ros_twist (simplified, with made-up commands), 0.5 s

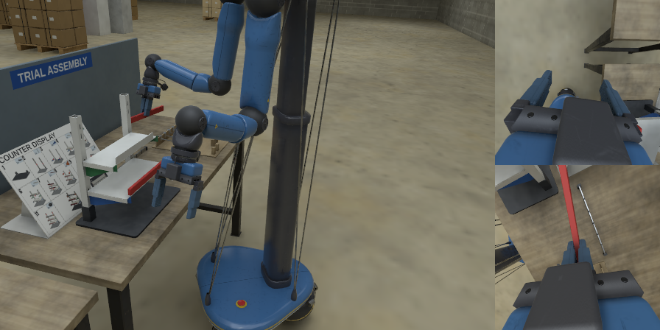R 430 -359 981, 23 25 -94, 75 -66 1, 9. L 378 513 1007, 24 25 -94, 77 -64 3, 94. Base. Camera 436 1386 1537, -25 -87 -42, -97 25 4

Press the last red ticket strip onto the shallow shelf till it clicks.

right_twist: {linear: {x: -0.086, y: 0.171, z: 0.082}, angular: {x: 0.01, y: 0.01, z: 0.16}}
right_gripper: {position: 0.000}
left_twist: {linear: {x: 0.000, y: 0.000, z: 0.000}, angular: {x: 0.00, y: 0.00, z: 0.00}}
left_gripper: {position: 0.094}
cmd_vel: {linear: {x: 0.000, y: 0.000}, angular: {z: 0.000}}
